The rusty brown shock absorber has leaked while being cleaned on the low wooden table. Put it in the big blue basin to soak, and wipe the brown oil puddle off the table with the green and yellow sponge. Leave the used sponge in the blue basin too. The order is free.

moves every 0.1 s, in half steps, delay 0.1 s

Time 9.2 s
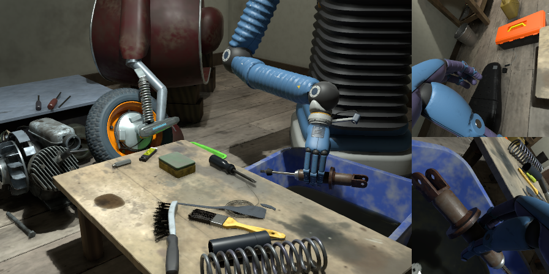C522 R578643522500600500465500406024t514523647i521562644m506562644r490566639e530579654 L620526450499600501510499600116t515527639i523389642m506389642r489388637e696543544

R510598507e532514502
R504596502e530512496
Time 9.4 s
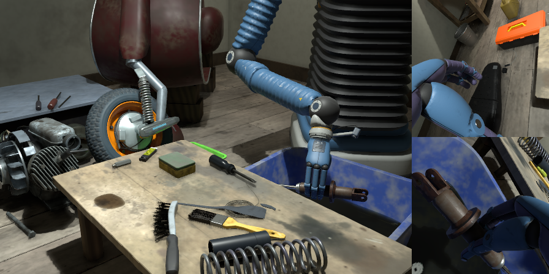C522 R579654523500600500465500406024t513523647i521562644m506562644r490566639e533580654 L620527450499600501510499600116t515527639i523389642m506389642r489388637e696543544

R500594500e531512490
R502590500e533512486
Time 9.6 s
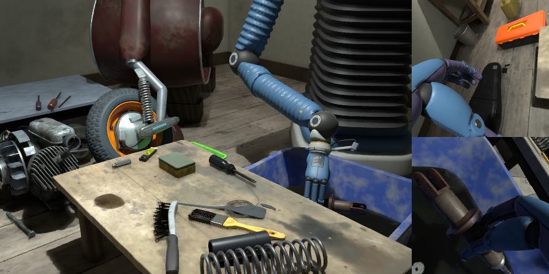C522 R579665523500600500465500406024t513523647i521562644m506562643r490566639e537581653 L620527450499600501510499600116t515527639i523389642m506389642r489388637e696543544

R502578500e531510486
R502560498e527508486
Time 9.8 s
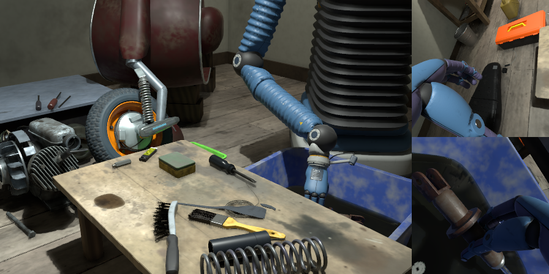C522 R580673523500600500465500406024t513523647i521562644m506562643r490566639e538582652 L620527450499600501510499600116t515527639i523389642m506389642r489388637e696543544

R500538498t504535495m500483493r500492497e519506487
R500522502
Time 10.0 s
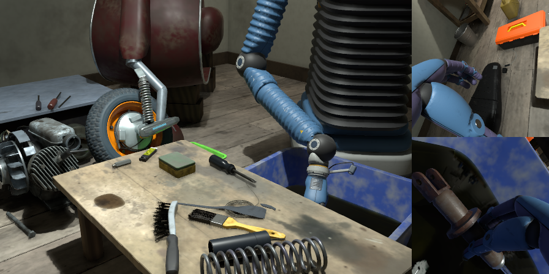C522 R580679523500600500465500406024t513523647i521562644m506562643r490566639e541583651 L620527450499600501510499600116t515527639i523389642m506389642r489388637e696543544

R502506502
R502496500
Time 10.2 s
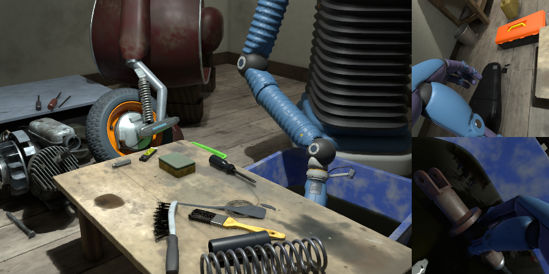C522 R580682523500600500465499406024t515524647i521562644m506562644r489565638e542583650 L620527450499600501510499600116t515527639i523389642m506389642r489388637e696543544

hold
hold
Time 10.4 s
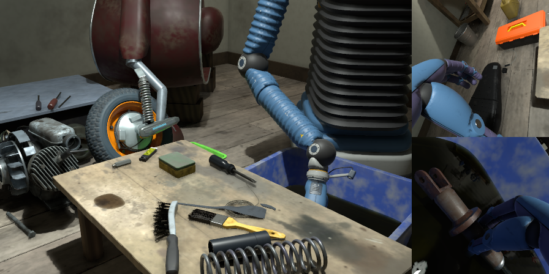C522 R580682523500600499465499406024t515523647i521562644m506562644r489565638e543583651 L620527450499600501510499600116t515527639i523389642m506389642r489388637e696543544

hold
hold
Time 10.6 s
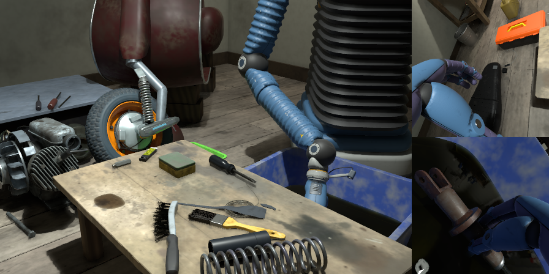C522 R580682523500600499465499406024t515523647i521562644m506562644r489565638e543583650 L620527450499600501510499600116t515527639i523389642m506389642r489388637e696543544

R500492498
hold
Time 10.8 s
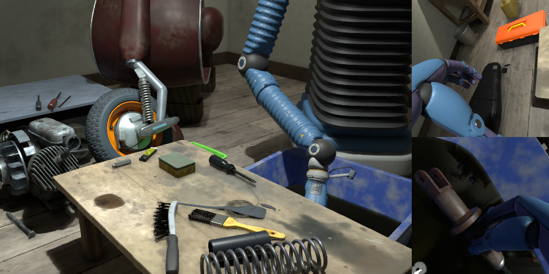C522 R580682523500600499465499406024t515523647i521562644m506562644r489565638e543584650 L620527450499600501510499600116t515527639i523389642m506389642r489388637e696543544

hold
hold
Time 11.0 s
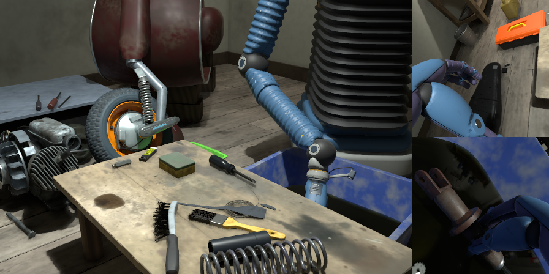C522 R580682523500600499465499406024t515523647i521562644m506562644r489565638e543584650 L620527450499600501510499600116t515527639i523389642m506389642r489388637e696543544

R500496500t502533495i499473489m499484493r500494498
R500494498t500514500i501488495m500498497r500505500
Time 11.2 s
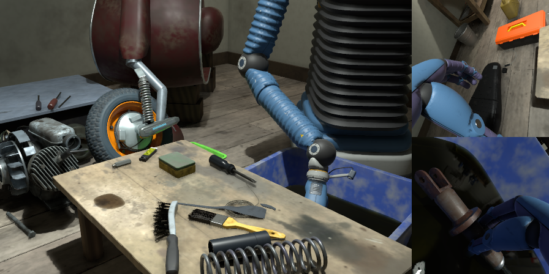C522 R580682523500600499465499406024t515523647i521562644m506562644r489565638e543584650 L620527450499600501510499600116t515527639i523389642m506389642r489388637e696543544

R500490498t500482500i502518500m500519499r500522501
R500484500t500465496i501530499m500535498r500529500
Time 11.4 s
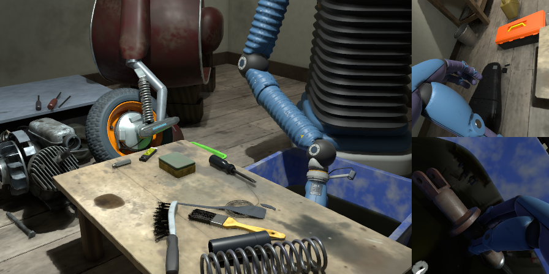C522 R580682522500600499465499406024t515524647i523563644m506564644r489568638e543584650 L620527450499600501510499600116t515527639i523389642m506389642r489388637e696543544

R500474502t501462495i501531500m500533499
R500464502t500476495i500524498m500520499r500516498
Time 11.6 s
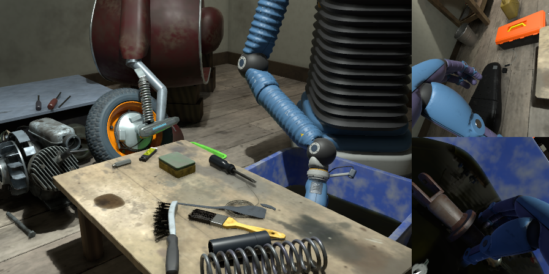C522 R580680522500600499465499406072t515500646i523585644m506588643r489590639e543583650 L620527450499600501510499600116t515527639i523389642m506389642r489388637e696543544

R500440502t499487496i499511498
R500416502500502500500i499504499e473492510
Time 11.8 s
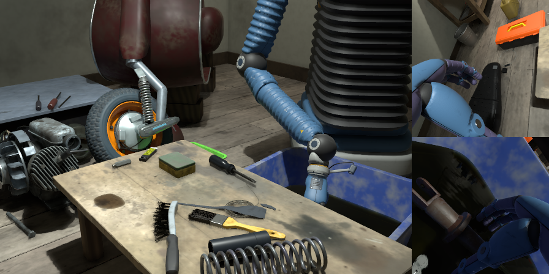C522 R580676522500600499465499406098t516486643i524598643m506600642r489598638e542583651 L620527450499600501510499600116t515527639i523389642m506389642r489388637e696543544

R500400502500504500500e471490510
R500394502500506500500e479492509
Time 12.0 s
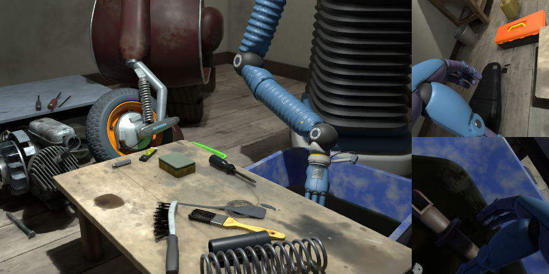C522 R580664523500600499464499407103t515482642i523600642m506600642r489601637e537582654 L620527450499600501510499600116t515527639i523389642m506389642r489388637e696543544

R496390502500508500500t500501500e485494507
R490388499502510500500e486494501
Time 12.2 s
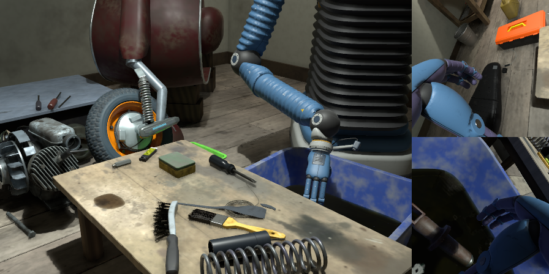C522 R580656523500600499462499407104t515481641i523600642m506600642r489601637e536581654 L620527450499600501510499600116t515527639i523389642m506389642r489388637e696543544

R486388497502512500500e486496495
R482388497500512500500e486496493
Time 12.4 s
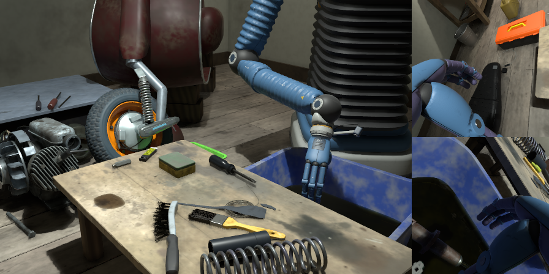C522 R578641523500600499457499410103t515483642i523600642m506600642r489601637e534580655 L620527450499600501510499600116t515527639i523389642m506389642r489388637e696543544

R472392500500512500500e482494495
R460394501500512500500e478490492
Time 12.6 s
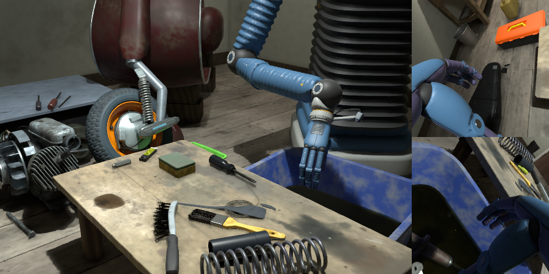C522 R576633523500600499454499411102t515483642i523600642m506600642r489601637e533580655 L620527450499600501510499600116t515527639i523389642m506389642r489388637e696543544

R446400498502514502500e475488490
R436406497502514502500e471486488
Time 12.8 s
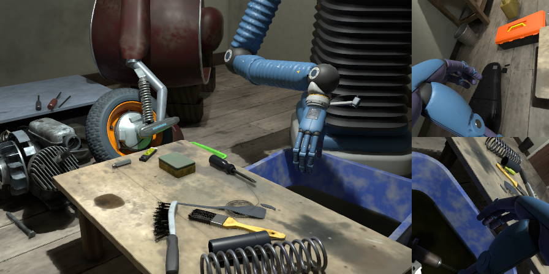C522 R571622523500600499450499413102t515483642i523600642m506600642r489601637e530579655 L620527450499600501510499600116t515527639i523389642m506389642r489388637e696543544

R424414497502514500500e465484489
R414426496500514500500e460482493
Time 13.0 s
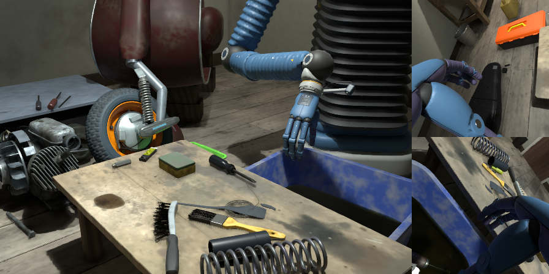C522 R564612523500600499446499416102t515483642i523600642m506600642r489601637e527577654 L620527450499600501510499600116t515527639i523389642m506389642r489388637e696543544

R406438495500512500500
R400448497500512502500
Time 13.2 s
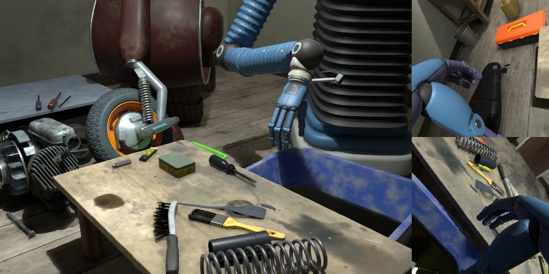C522 R555605522500600499441499419102t515483642i523600642m506600642r489601637e523575654 L620527450499600501510499600116t515527639i523389642m506389642r489388637e696543544

R396458499500512502500
R392470500500512500500e455472507
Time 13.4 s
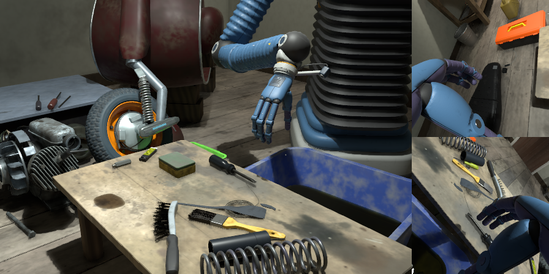C522 R544601522500600499438499422102t515483642i523600642m506600642r489601637e518573654 L620527450499600501510499600116t515527639i523389642m506389642r489388637e696543544

R390480500500512500500e455472509
R390488498500512502500e459474509
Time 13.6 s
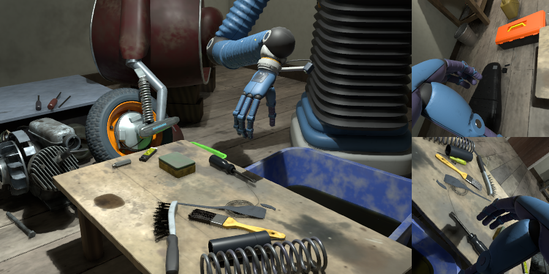C522 R532598522500600499435500424102t515483642i523600642m506600642r489601637e513570655 L620527450499600501510499600116t515527639i523389642m506389642r489388637e696543544

R390492498500512502500e463476509
R390494498500510502500e467476508
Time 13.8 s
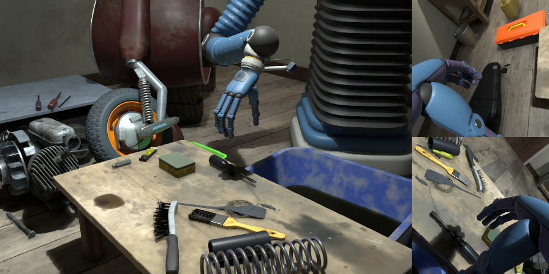C522 R517598521500600499431500428102t515483642i523600642m506600642r489601637e507566657 L620527450499600501510499600116t515527639i523389642m506389642r489388637e696543544

R394500498500510500500e472478506
R398508497500510500500e476480502
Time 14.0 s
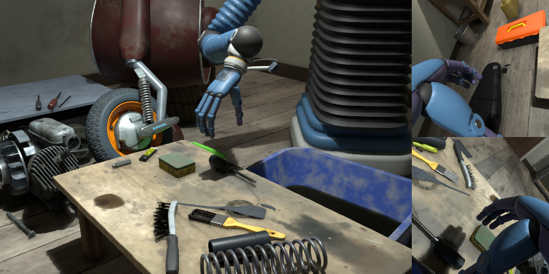C522 R508598521500600499429500430102t515483642i523600642m506600642r489601637e505565658 L620527450499600501510499600116t515527639i523389642m506389642r489388637e696543544

R400516497500510502500e480484501
R404524497500508502500e484488499
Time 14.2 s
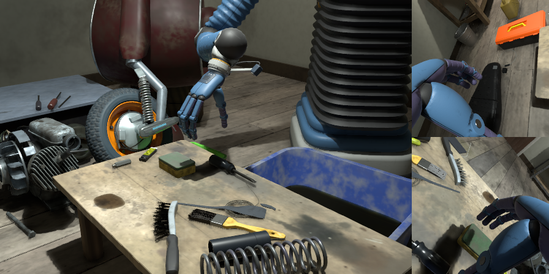C522 R497599521500600500426500433102t515483642i523600642m506600642r489601637e502562658 L620527450499600501510499600116t515527639i523389642m506389642r489388637e696543544

R416536498500506502500e490492499
R428542499498506502500e496496498
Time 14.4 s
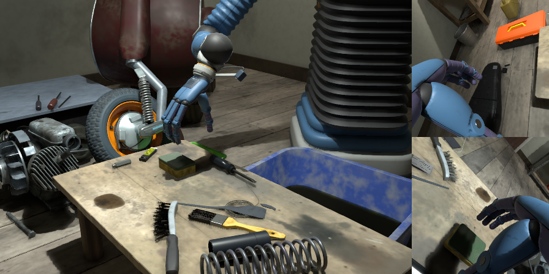C522 R487603520500600500424500435102t515483642i523600642m506600642r489601637e500561659 L620527450499600501510499600116t515527639i523389642m506389642r489388637e696543544

R450538500
R472530502500504500500
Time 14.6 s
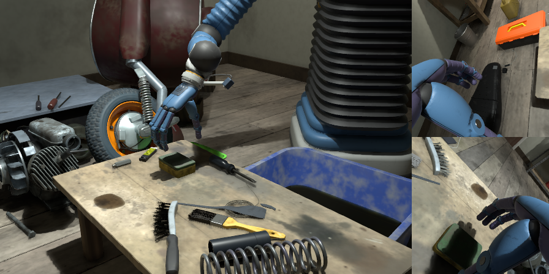C522 R479609520500600499423500436102t515483642i523600642m506600642r489601637e499560659 L620527450499600501510499600116t515527639i523389642m506389642r489388637e696543544

R488514501
hold
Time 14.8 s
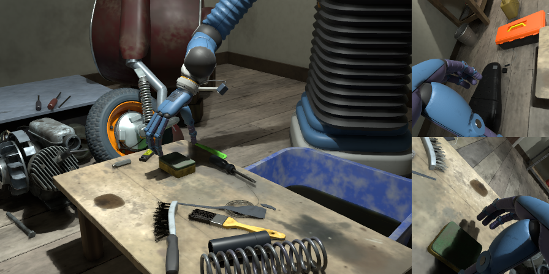C522 R478611520501600500422500437102t515483642i523600642m506600642r489601637e499560659 L620527450499600501510499600116t515527639i523389642m506389642r489388637e696543544

hold
hold
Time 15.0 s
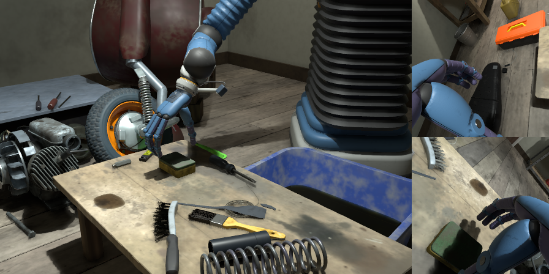C522 R478611520500600500422500437102t515483642i523600642m506600642r489601637e500560659 L620527450499600501510499600116t515527639i523389642m506389642r489388637e696543544

hold
hold
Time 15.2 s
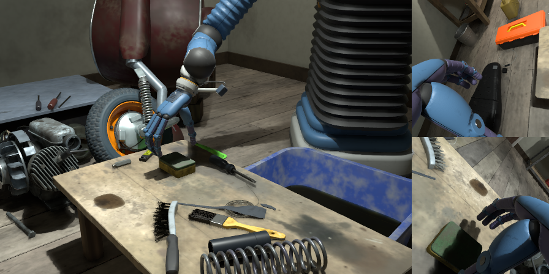C522 R478611520500600500422500437102t515483642i523600642m506600642r489601637e500560659 L620527450499600501510499600116t515527639i523389642m506389642r489388637e696543544

R502510500t500502500i500497500m500497500r500496500
R504526500500498502500t500505501i500493500m500493500r500493500
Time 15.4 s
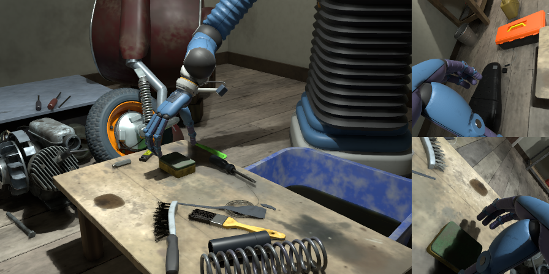C522 R478611520500600500422500437102t515483642i523600642m506600642r489601637e500560659 L620527450499600501510499600116t515527639i523389642m506389642r489388637e696543544

R506540500t500506502i500490500m500490500r500490500
R506544500t500510500i500490500m500489500r500490500
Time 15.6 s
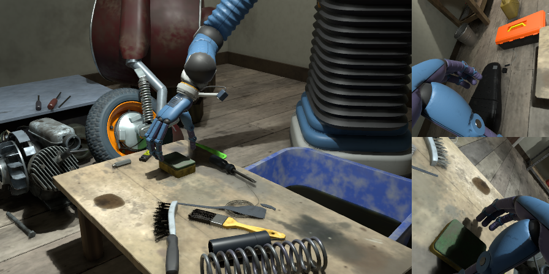C522 R478615520500600500423500437094t515486642i523595642m506595642r489596637e501561659 L620527450499600501510499600116t515527639i523389642m506389642r489388637e696543544

R504536500t500507499i500490500m500490500r500489500
R502522500t500506499i500490500m500490500r500489500
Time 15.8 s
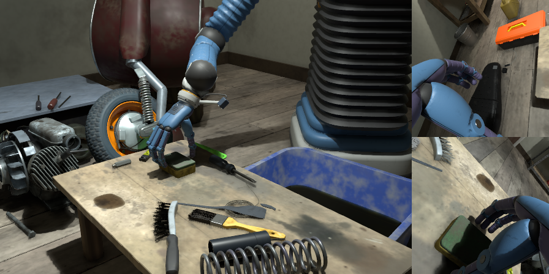C522 R479622520500600500423500436078t515494642i523587642m506587642r489587637e503563658 L620527450499600501510499600116t515527639i523389642m506389642r489388637e696543544

R500508500t500504500i500489500m500490500r500489500
Rt500507499i500495500m500495500r500495500
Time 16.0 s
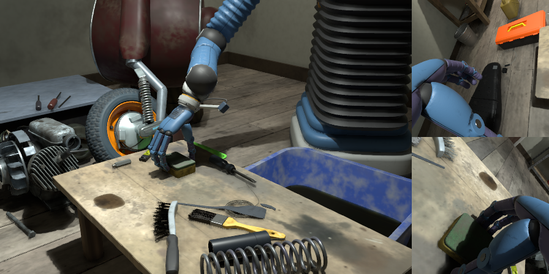C522 R479623520499600500423499436075t515492645i523582642m506582642r489581637e504563658 L620527450499600501510499600116t515527639i523389642m506389642r489388637e696543544

Rt500508499i500495500m500494500r500495500
Rt500507501i500496500
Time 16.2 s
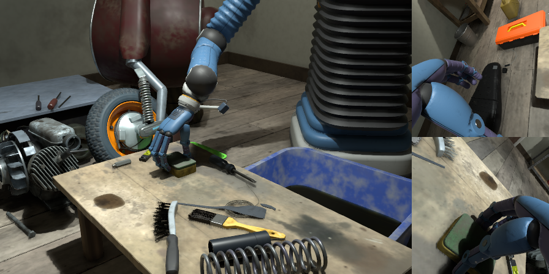C522 R479623520499600500423499436067t515497643i523578642m506579643r489578637e504563658 L620527450499600501510499600116t515527639i523389642m506389642r489388637e696543544

Rt500509501
Rt500501500i500499499m500499499r500497500
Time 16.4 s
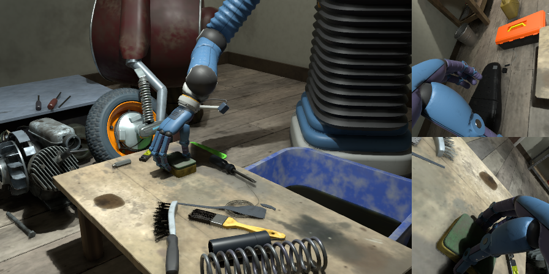C522 R479623520499600500423499436062t515499643i523577642m506576643r489576637e504563658 L620527450499600501510499600116t515527639i523389642m506389642r489388637e696543544

Rt500510502i500493498m500495498r500494500
R500494500t500520503i499487497m500492498r500493500
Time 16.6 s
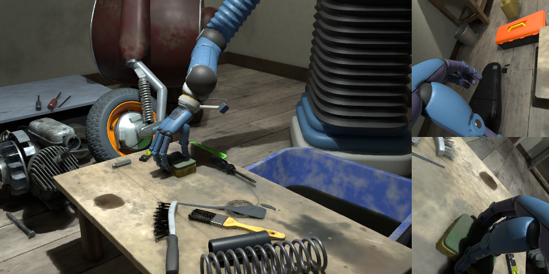C522 R479623520499600500423499436060t515501643i523577642m506576642r489575638e504563658 L620527450499600501510499600116t515527639i523389642m506389642r489388637e696543544

R500484500t501529503i499483497m500490498
R500470500t501527502i499485497m500491498r500495500
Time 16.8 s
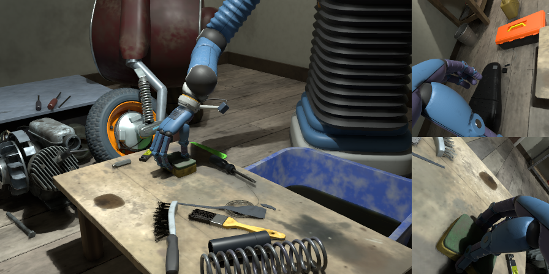C522 R479623520499600500423499436048t515508644i523571641m506571641r489571638e504563658 L620527450499600501510499600116t515527639i523389642m506389642r489388637e696543544

R496450498t501519501i499488498m500492499r500493500e482488495
R491434491t500511500i500492499m500493499r500491499e475482486
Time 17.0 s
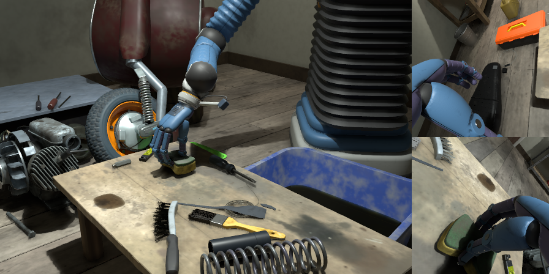C522 R478619520499600500423499437035t515517645i522566641m506568641r489570638e503563658 L620527450499600501510499600116t515527639i523389642m506389642r489388637e696543544

R476434474t500506500i500494500m500494500r500491499
R459448457t500504500i500495500
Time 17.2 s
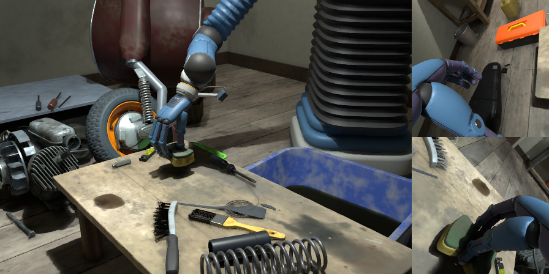C522 R476611517499600499423499436035t515515645i523565641m506565641r489565638e499560656 L620527450499600501510499600116t515527639i523389642m506389642r489388637e696543544

R442472442t500503500i500496499m500497500r501494499
R433490431t500503500i500496499
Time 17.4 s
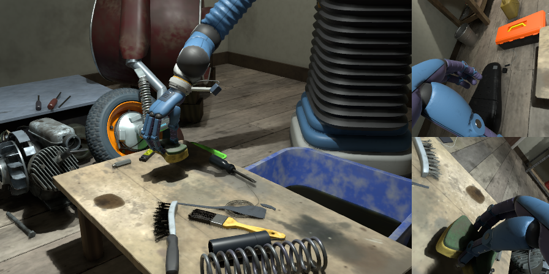C522 R472608513499600500423499436037t515513644i523565642m506564642r489563638e498559653 L620527450499600501510499600116t515527639i523389642m506389642r489388637e696543544

R427494427t499503500i500497499m500498500
R427490427i500498500
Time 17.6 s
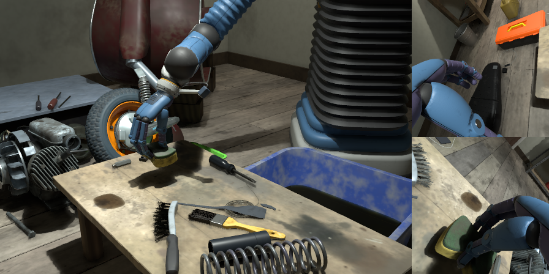C522 R464608505500600500423500436039t516511644i523565642m506564642r490562638e497558645 L620527450499600501510499600116t515527639i523389642m506389642r489388637e696543544

R427492429t499503501
R431496431
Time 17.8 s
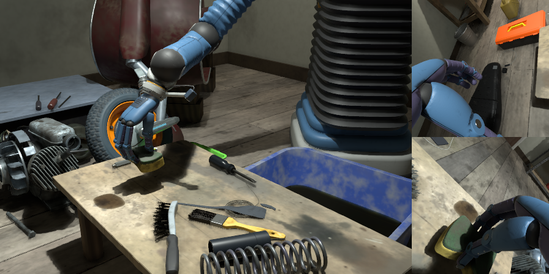C522 R454608496500600500423500436041t515510644i523566643m506564642r490562638e496554632 L620527450499600501510499600116t515527639i523389642m506389642r489388637e696543544

R440510438t499503500
R454524449
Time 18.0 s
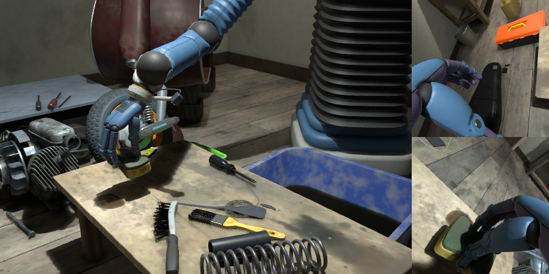C522 R449608490500600500423500437043t515508644i523566643m506564642r490562638e496553627 L620527450499600501510499600116t515527639i523389642m506389642r489388637e696543544

R470526468
R483516483
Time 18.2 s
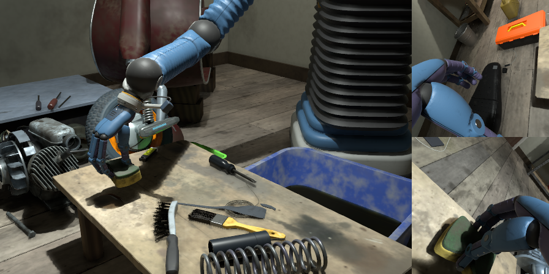C522 R444612485500600500423500436043t515508644i523566643m506564642r490562638e497552620 L620527450499600501510499600116t515527639i523389642m506389642r489388637e696543544

R494506494
R500500498i500497499
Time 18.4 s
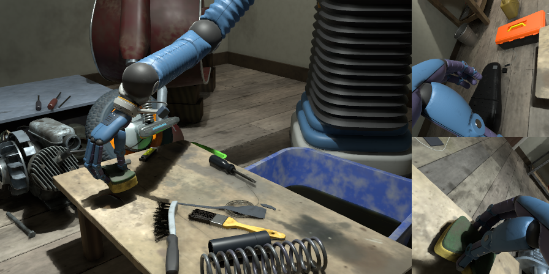C522 R443614484500600500423500436043t515508644i523566643m506564642r490562638e498551617 L620527450499600501510499600116t515527639i523389642m506389642r489388637e696543544

hold
hold
